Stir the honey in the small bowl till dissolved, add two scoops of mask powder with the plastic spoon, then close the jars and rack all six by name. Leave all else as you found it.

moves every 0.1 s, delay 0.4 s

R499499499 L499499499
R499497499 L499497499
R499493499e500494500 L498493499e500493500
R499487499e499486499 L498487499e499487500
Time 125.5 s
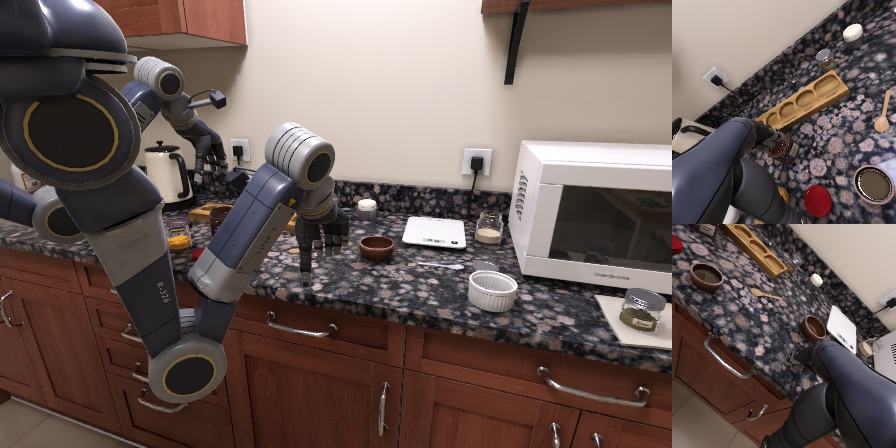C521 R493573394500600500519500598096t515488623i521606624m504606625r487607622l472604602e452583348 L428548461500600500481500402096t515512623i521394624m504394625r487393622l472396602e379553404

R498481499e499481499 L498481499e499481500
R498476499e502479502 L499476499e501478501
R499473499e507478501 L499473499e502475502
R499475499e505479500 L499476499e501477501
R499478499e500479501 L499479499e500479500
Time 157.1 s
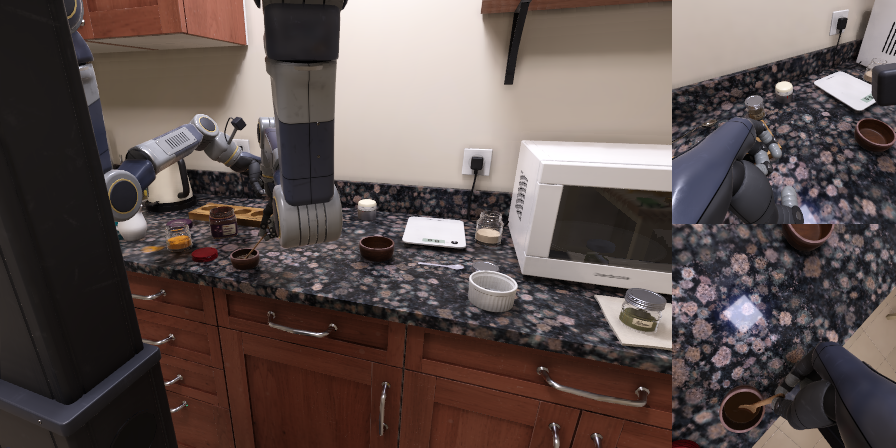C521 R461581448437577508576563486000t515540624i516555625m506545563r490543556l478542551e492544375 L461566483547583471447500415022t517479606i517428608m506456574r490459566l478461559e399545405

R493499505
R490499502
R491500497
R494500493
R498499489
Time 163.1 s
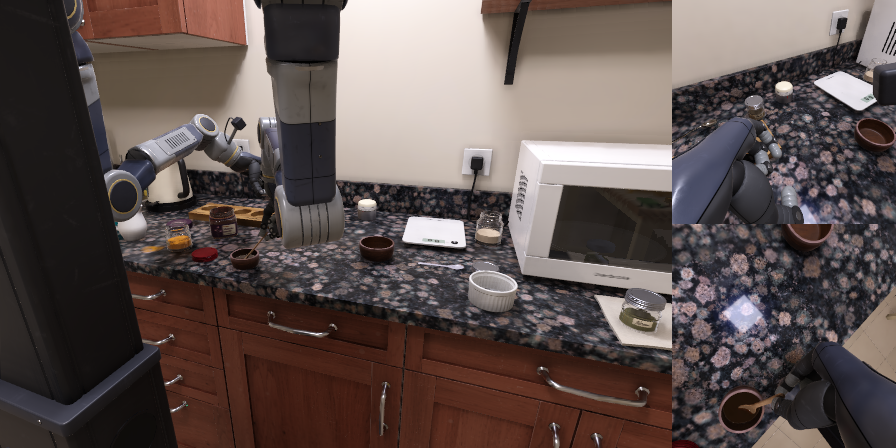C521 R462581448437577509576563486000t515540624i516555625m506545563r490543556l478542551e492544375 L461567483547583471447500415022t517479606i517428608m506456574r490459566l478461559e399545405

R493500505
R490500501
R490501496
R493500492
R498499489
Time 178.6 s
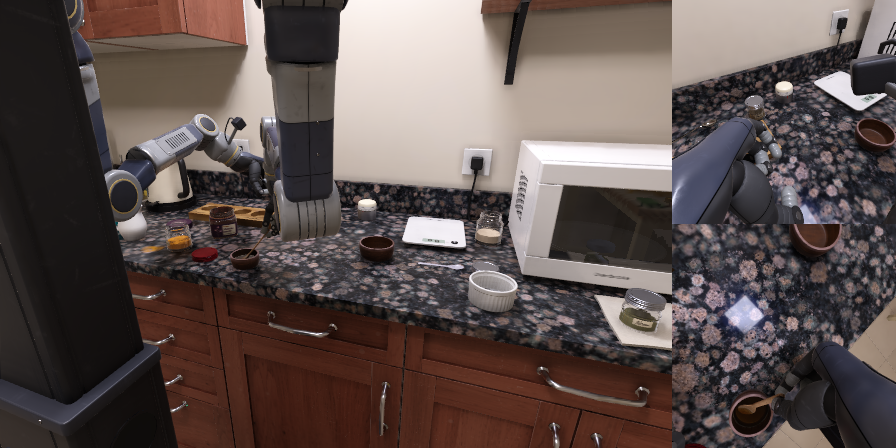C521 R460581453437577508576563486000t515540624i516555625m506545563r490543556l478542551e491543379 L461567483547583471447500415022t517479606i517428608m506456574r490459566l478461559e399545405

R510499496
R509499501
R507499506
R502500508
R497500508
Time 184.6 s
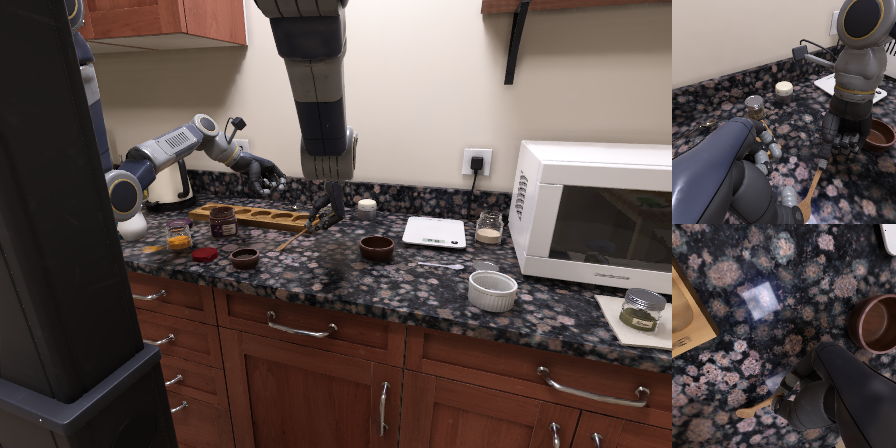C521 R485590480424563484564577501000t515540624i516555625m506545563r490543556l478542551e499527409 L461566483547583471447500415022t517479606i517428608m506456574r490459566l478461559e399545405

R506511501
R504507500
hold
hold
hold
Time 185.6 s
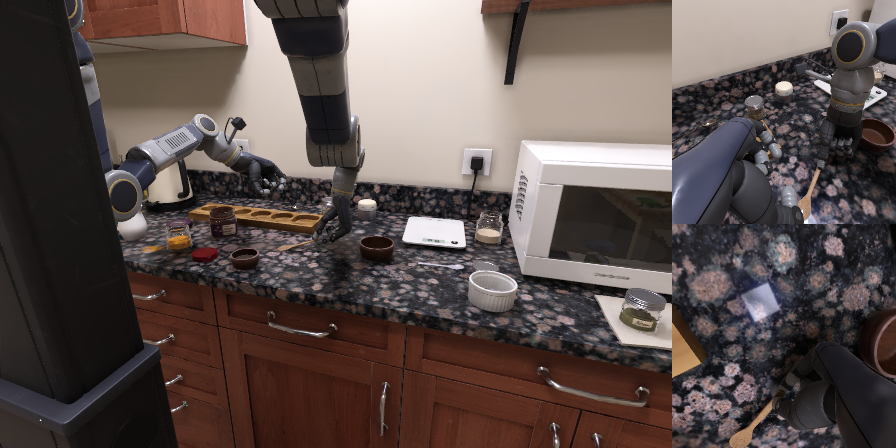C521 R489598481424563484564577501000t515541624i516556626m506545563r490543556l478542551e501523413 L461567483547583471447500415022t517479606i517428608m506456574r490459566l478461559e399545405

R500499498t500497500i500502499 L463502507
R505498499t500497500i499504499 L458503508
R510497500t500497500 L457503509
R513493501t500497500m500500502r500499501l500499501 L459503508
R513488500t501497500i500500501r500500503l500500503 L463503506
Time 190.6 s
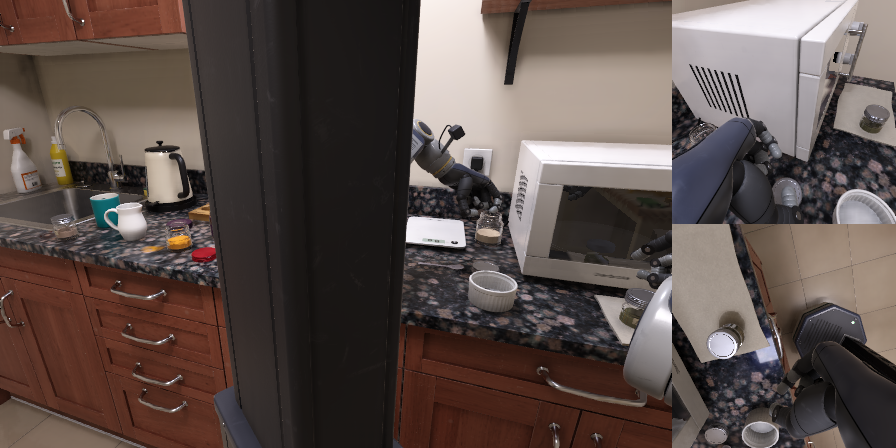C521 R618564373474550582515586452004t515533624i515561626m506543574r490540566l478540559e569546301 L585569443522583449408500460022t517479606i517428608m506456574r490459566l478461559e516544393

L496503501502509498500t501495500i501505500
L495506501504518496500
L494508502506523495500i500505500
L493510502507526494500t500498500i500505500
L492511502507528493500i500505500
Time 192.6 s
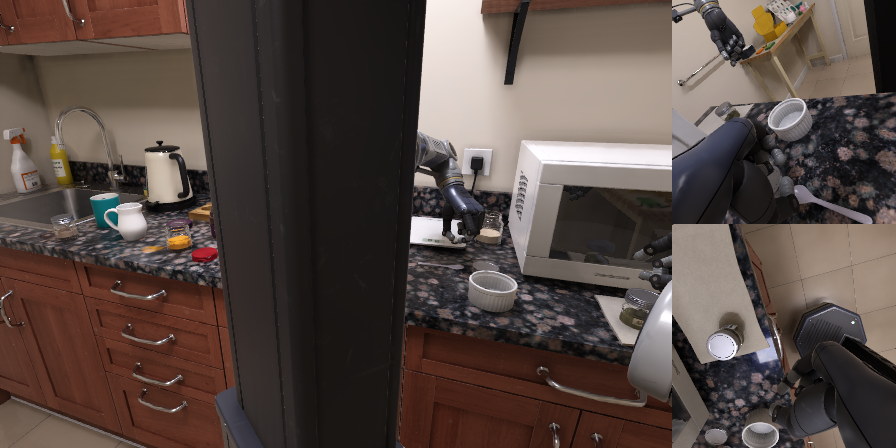C521 R618564372474550582515586452004t515533624i515561626m506543574r490540566l478540559e569546300 L572589448492598482470515594007t517469607i518437608m506457574r490459566l478461559e528529424

L492509501506524494500
L493507499505519496500
L495504499503510498500
L498500499
hold
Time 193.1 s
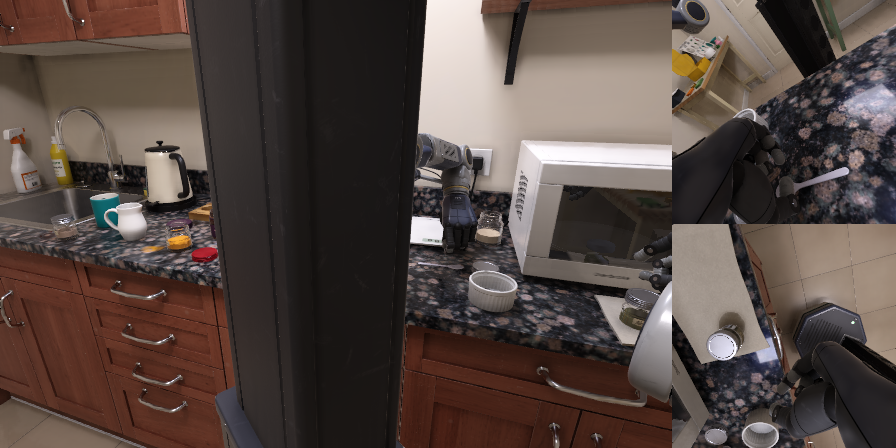C521 R618564372474550582515586452004t515533624i515561626m506543574r490540566l478540559e569546300 L567595449499600497521503598007t517469607i518437608m506457574r490459566l478461559e527530423

hold
L499507500500500500500
L500514502
L500514502500501500500
L501512501
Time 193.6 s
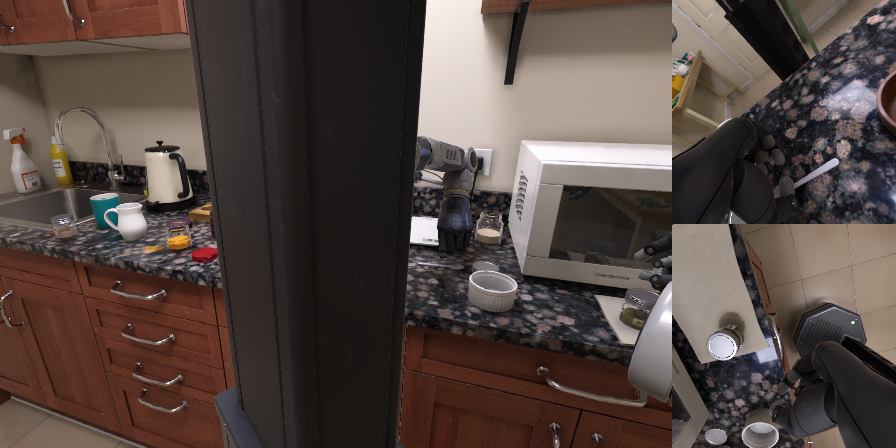C521 R618564372474550582515586452004t515533624i515561626m506543574r490540566l478540559e569546300 L566596449500600500530500595007t517469607i518437608m506457574r490459566l478461559e526531422

L500510500
L500508500
L500508499
L500507499
L500504500
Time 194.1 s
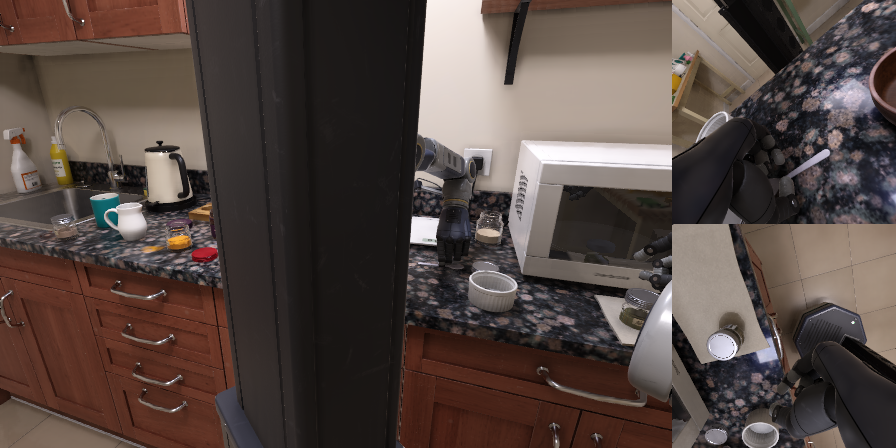C521 R618564372474550582515586452004t515533624i515561626m506543574r490540566l478540559e569546300 L567603451500600500531500595007t517469607i518437608m506457574r490459566l478461559e530528424

Lt500501500
hold
hold
Lt500496500i500504501
hold
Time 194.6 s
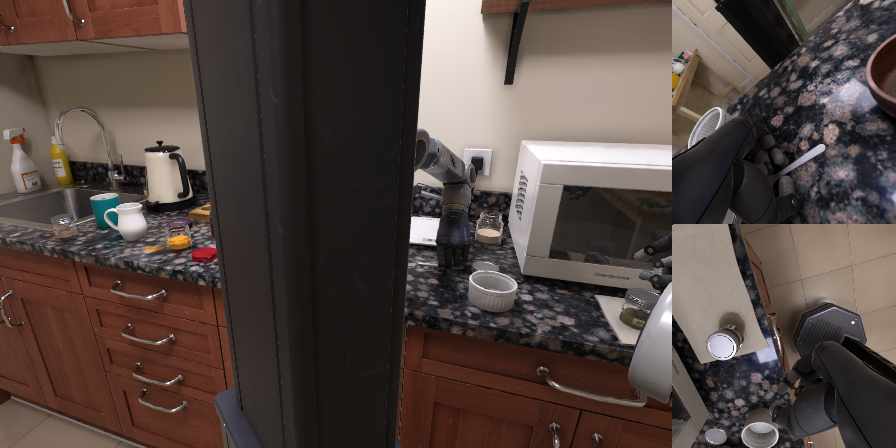C521 R618564372474550583515586452004t515533624i515561626m506543574r490540566l478540559e569545300 L567605451500600500531500595006t517468606i518437607m506457574r490459566l478461559e531527425

hold
Lt500498501i500504501
hold
Lt500502500i500504501
Lt500504500i500504501
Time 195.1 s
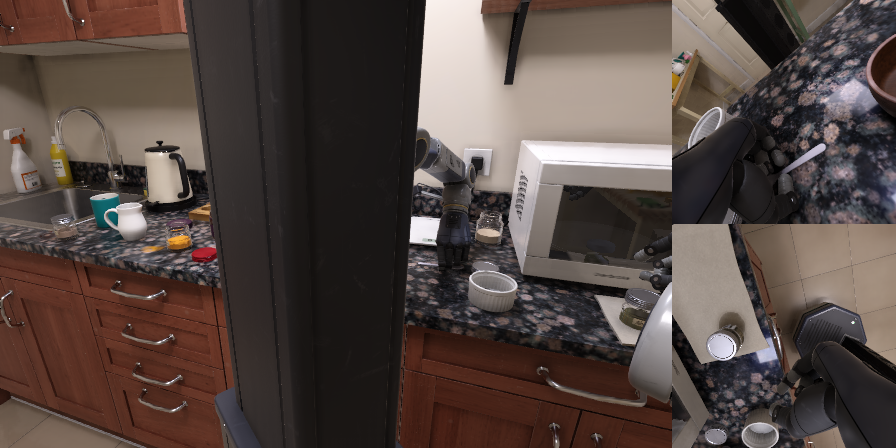C521 R618564372474550583515586452004t515533624i515561626m506543574r490540566l478540559e569546300 L567606451500600500531500595001t517465606i518440607m506457574r490459566l478461559e532527425

Li500504501
L499502500i500504501
Li500504501
Lt500499500i500500501
Lt500496499i500501499m500500497r500500498l501500498
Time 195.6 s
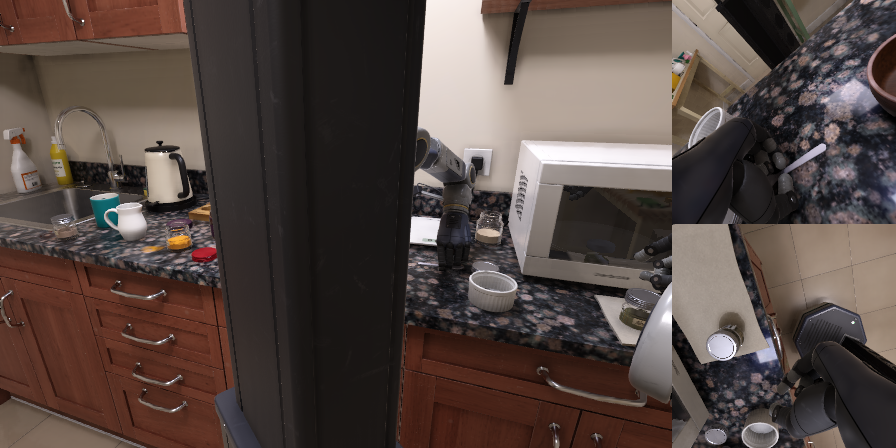C521 R618564372474550583515586452004t515533624i515561626m506543574r490540566l478540559e569546300 L567605451500600500531500595001t518467606i519445607m506457574r490459566l478461559e532527425

Lr500500497
Lm500500497l501500497
Li500502500m500500497r500500497
Lm500500497r500500497l500500498
Lm500500497l500500498
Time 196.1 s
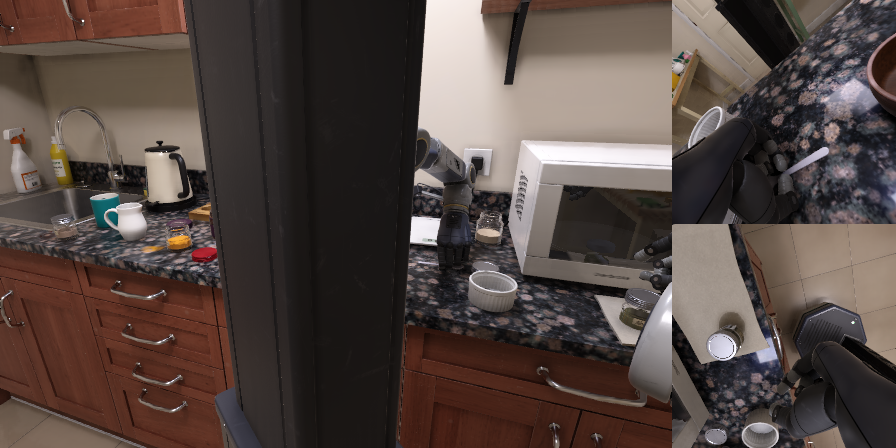C521 R618564372474550582515586452004t515533624i515561626m506543574r490540566l478540559e569546300 L567606451500600500531500595000t518465606i519447606m507456572r490459564l479461558e532527425

hold
R496503502497499501500t500496500i499504500 L498500499t500498499m500499498r499499499l500499499
R488509507493498502500 L498496499
R484513511490497503500i500503500 L499492499
R483513511489497503500 L499489499t500497500i500503499r500499499l500500499
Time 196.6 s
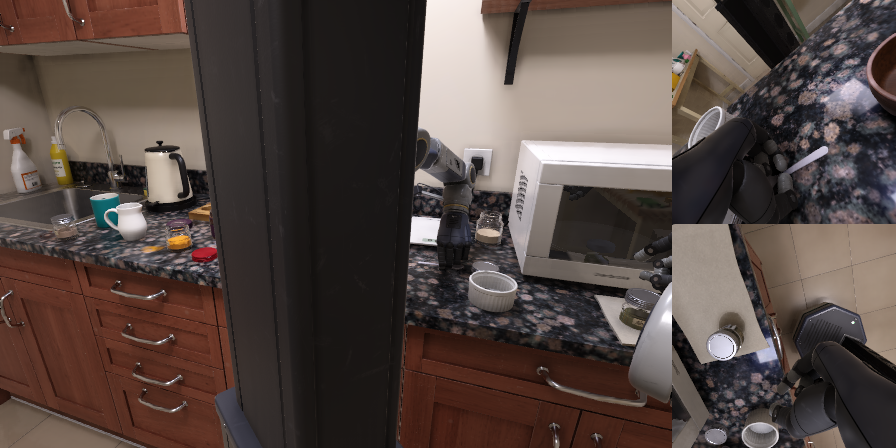C521 R618564372474550582515586452004t515533624i515561626m506543574r490540566l478540559e569546300 L567606451500600500531500595000t518465606i519447607m507456568r491460560l479461555e532527425

R487509508492498503500 L497484497500499500500
L495476494500498501500
R498500499499499500500 L493474490500496501500i501504498
L491479484500494502500
R500500499500500500500 L490485481500493502500e484512487
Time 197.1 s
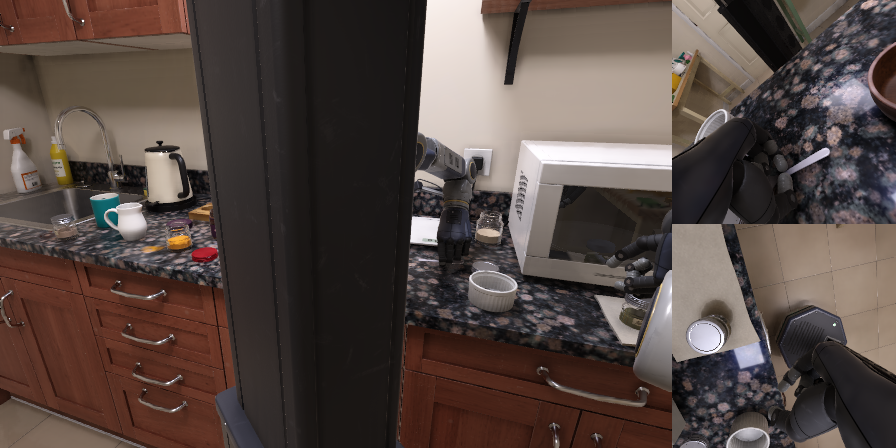C521 R611570377468561572513579440009t515529624i515564626m506543574r490540566l478540559e572545304 L567601451500600500531500595000t517465606i519447608m507455567r490458559l478460553e528529423

L489487481501492502500t500496498e474508496
L487485478500490503500e463504504
L485484474499488503500e461503504
L485484471498487503500e466504497
L489485470498484504500e475505491
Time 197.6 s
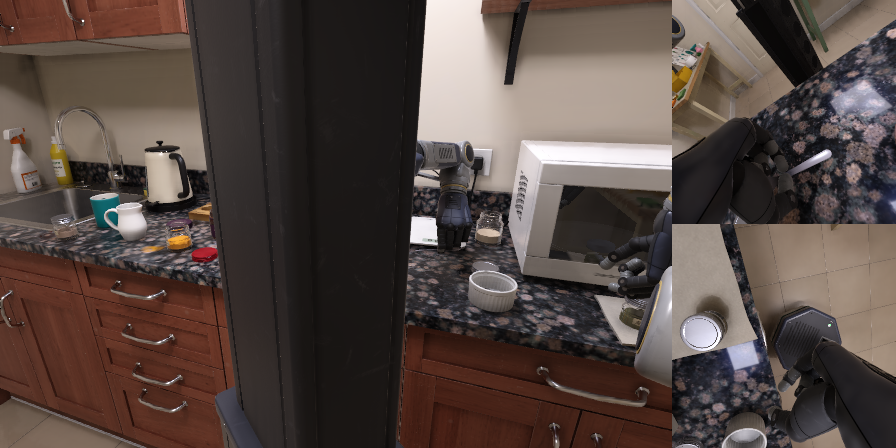C521 R611571377467562571513578439009t515529624i515564626m506543574r490540566l478540559e573545305 L562590443497600501520499598000t517465607i520448607m507455567r490458559l478460553e518536417

L495488471497482504500e483505488
L501491474497482504500e487504490
L504494478496482504500e489503492
L504496481496481504500e493504489
L505497482496481504500
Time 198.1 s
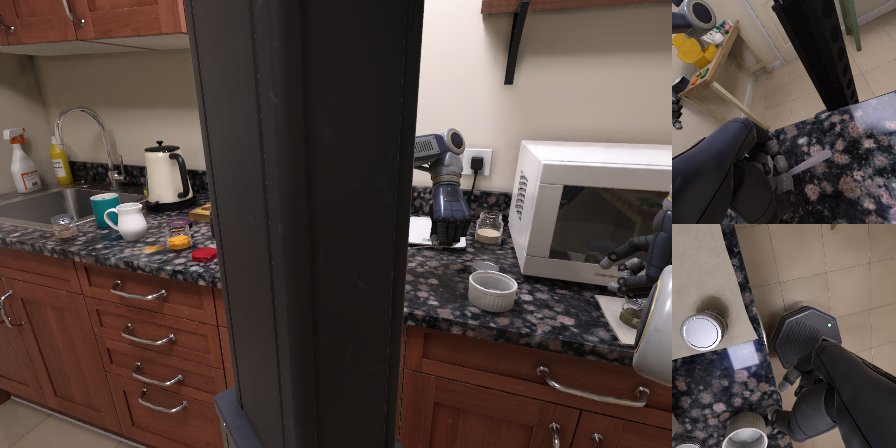C521 R610571377467562572513578439009t515529624i515564626m506543574r490540566l478540559e573545305 L556582428491600497493502600000t517465607i520448607m507455567r490458559l478460553e502539414

L507498483496481504500
L508498483496482504500
L509499483496482504500
L510500483496481504500
L511501484496481503500
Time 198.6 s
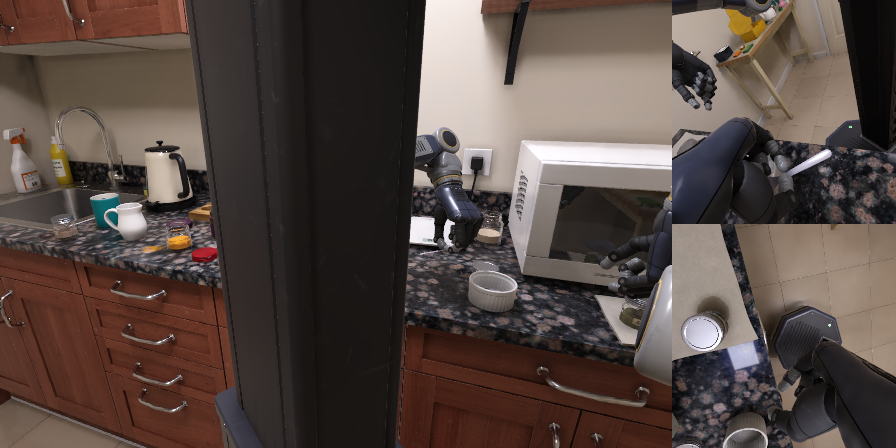C521 R611571377467562571513578439009t515529624i515564626m506543574r490540566l478540559e573545305 L559580418486598486458507591000t517465607i520448607m507455567r490458559l478460553e498541406

L511500484496482503500t501495497i500502499
L509500484496482504500
L508499484496482503500
L509499484496482503500
L510499484496481504500
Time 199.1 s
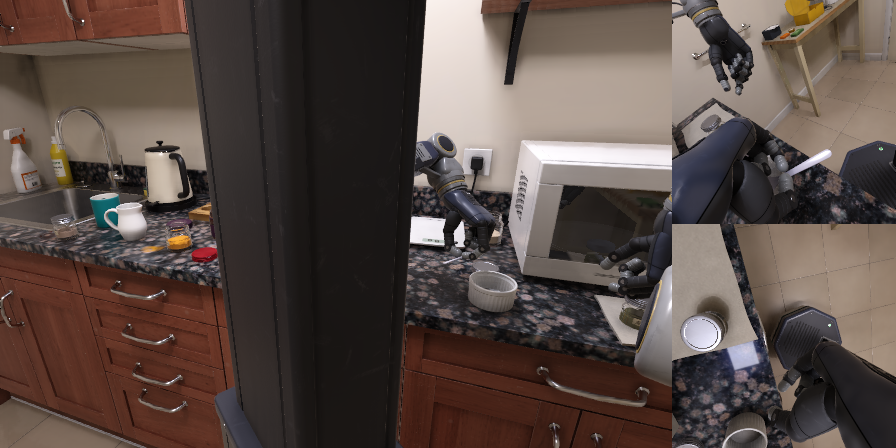C521 R611571377467562571513578439009t515529624i515564626m506543574r490540566l478540559e573545305 L565580409486595473429509570000t517465607i519448607m507455567r490458559l478460553e500545394

L510499484496481504500
L511500484497482503500
L512501485497482503500
L512501486496482504500e510494469
L514501487496482503500
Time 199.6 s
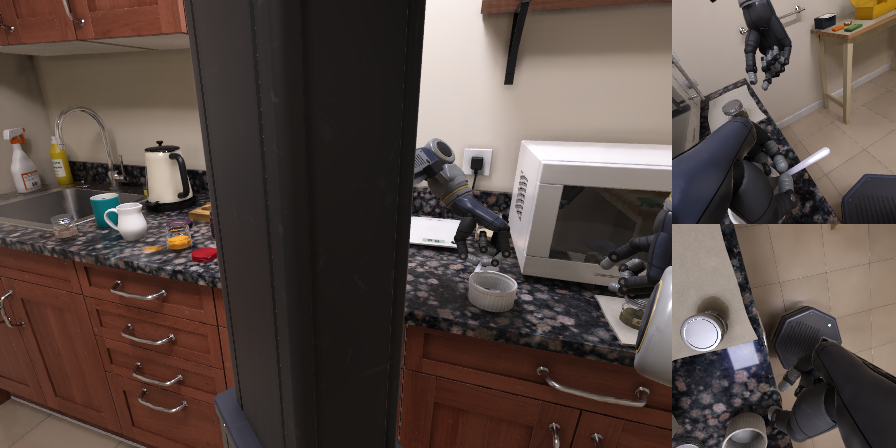C521 R611571377467562572513578439009t515529624i515564626m506543574r490540566l478540559e573545305 L571580400491592461409508540000t518465607i519448607m507455567r490458559l478460553e503545376

L516501489496481502500
L518502490496481503500
L520503491496482502500
L524504493496482501500
L529505498495482501500e509496491
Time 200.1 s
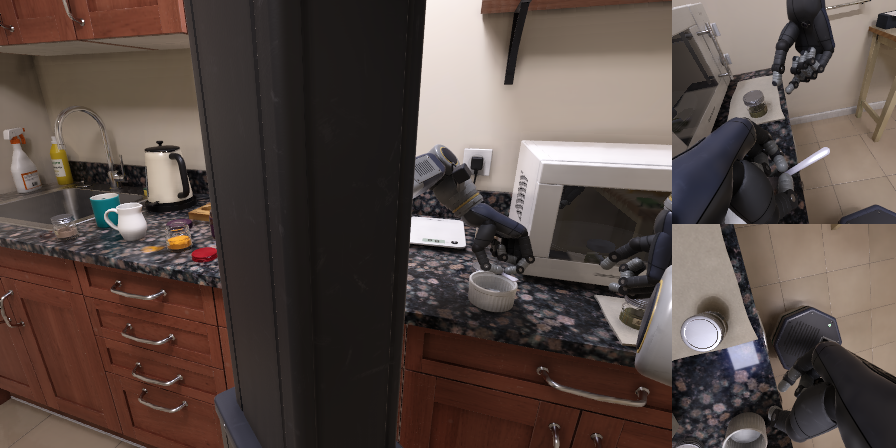C521 R611571377467562572513578439009t515529624i515564626m506543574r490540566l478540559e573545305 L579581393501588453400504506000t518465607i519448607m507455567r490458559l478460553e508542359

L536506504496483500500e510501502
L537507508497485499500e509503509
L530505508497488499500e508502509
L519503505498492499500
L508501502500496499500
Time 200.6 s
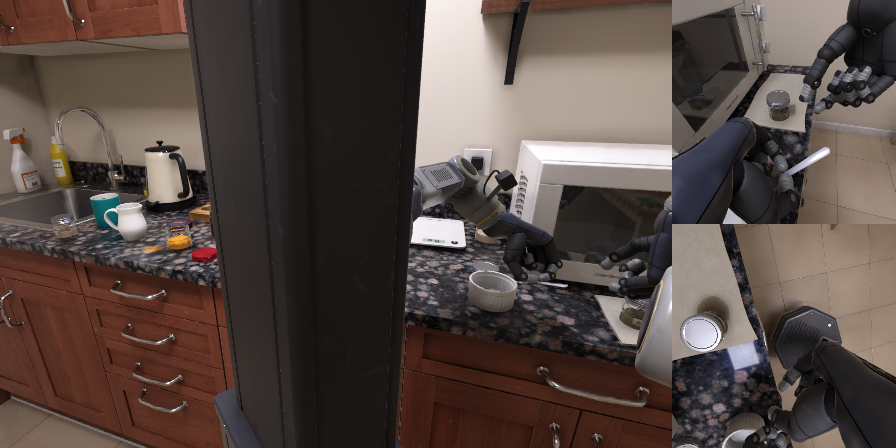C521 R611571377467562572513578439009t515529624i515564626m506543574r490540566l478540559e573545305 L595583391515584448404500472000t518465607i519448608m507455567r490458559l478460553e512540354

hold
L499499499
hold
hold
hold
